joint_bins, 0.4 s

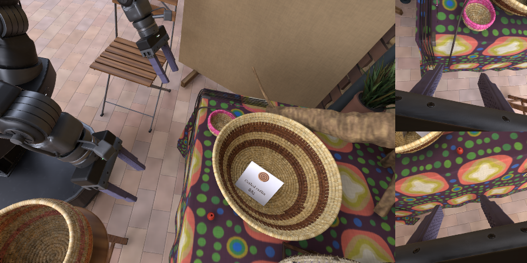R joints -31 14 -35 105 -17 30 6, 616 -257 136, 55 0 -84, 0 -100 0, 70. L joints -9 17 -1 101 -17 33 0, 629 145 139, 51 -20 -84, -26 -96 6, 67. Torso joints 373. Camera 711 -438 659, 7 57 -82, 98 11 15

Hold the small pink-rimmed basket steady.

153 146 139 133 138 61 116 146 165 154 155 114 152 79 74 137 128
